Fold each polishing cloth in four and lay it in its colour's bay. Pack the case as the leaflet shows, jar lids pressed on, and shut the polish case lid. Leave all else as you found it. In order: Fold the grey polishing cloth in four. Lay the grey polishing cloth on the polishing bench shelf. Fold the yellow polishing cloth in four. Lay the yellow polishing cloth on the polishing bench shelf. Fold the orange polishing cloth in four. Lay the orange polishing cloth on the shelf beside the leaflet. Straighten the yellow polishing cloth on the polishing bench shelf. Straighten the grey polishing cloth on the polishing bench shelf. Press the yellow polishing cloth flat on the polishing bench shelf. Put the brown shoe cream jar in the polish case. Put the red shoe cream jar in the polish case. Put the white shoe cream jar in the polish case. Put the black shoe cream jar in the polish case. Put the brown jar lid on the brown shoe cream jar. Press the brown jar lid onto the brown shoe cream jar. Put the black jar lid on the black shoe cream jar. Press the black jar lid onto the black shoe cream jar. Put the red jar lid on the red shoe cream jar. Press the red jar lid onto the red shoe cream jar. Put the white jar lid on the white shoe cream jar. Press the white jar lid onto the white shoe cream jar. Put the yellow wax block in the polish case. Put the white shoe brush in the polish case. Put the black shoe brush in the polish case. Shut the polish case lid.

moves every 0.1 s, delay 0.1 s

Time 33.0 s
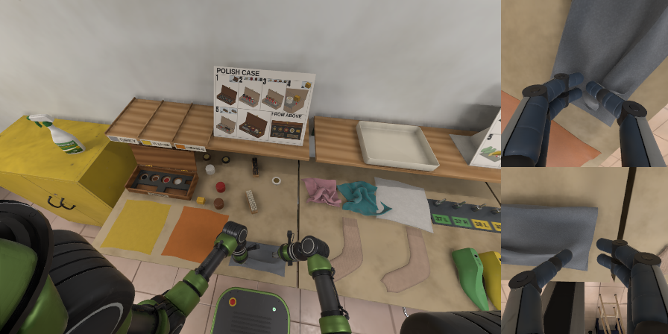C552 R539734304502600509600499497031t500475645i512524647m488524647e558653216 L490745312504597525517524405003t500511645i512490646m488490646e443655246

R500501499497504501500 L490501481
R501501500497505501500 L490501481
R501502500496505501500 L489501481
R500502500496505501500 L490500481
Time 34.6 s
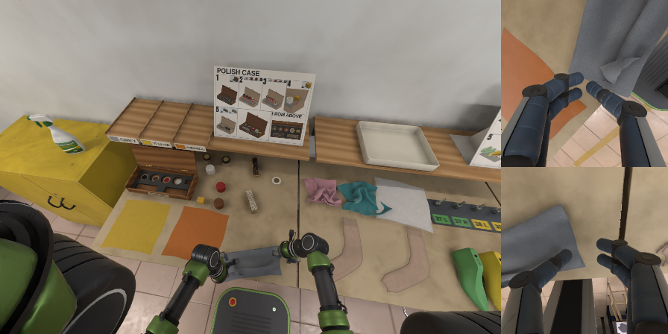C552 R539735304500600500599500485031t500475645i512524647m488524647e557654219 L471734299507591541535536414003t500511645i512490646m488490646e434646215

L477483504507492496500
L485489503
hold
hold
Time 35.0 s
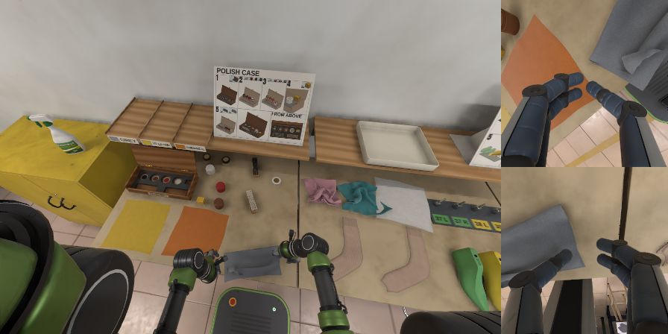C552 R539735304500600500599500485031t500475645i512524647m488524647e557654219 L463728301508587549546540421003t500511645i512490646m488490646e444643207

hold
hold
hold
L503502501497502501500
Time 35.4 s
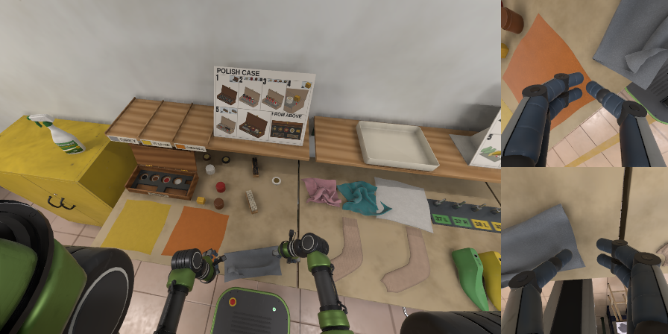C552 R539735304500600500599500485031t500475645i512524647m488524647e557654219 L462727301507587549546541421003t500511645i512490646m488490646e445643206

L507503503494505503500
L512505505491508504500
L515506506488510505500
L517507508486512506500
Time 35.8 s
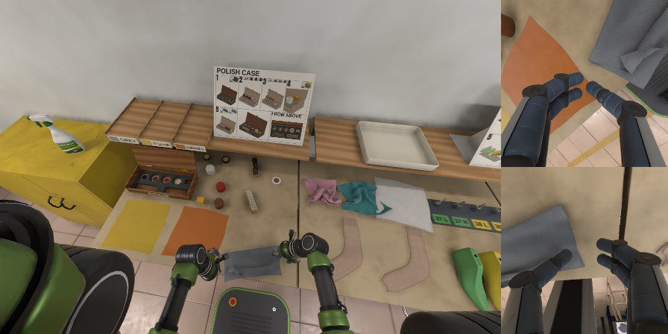C552 R539735304500600500599500485031t500475645i512524647m488524647e557654220 L464729302507590543540537416003t500511645i512490646m488490646e442645210

L518507508485513506500
L518507508485513506500
L518506506485513506500
L518508506485513506500
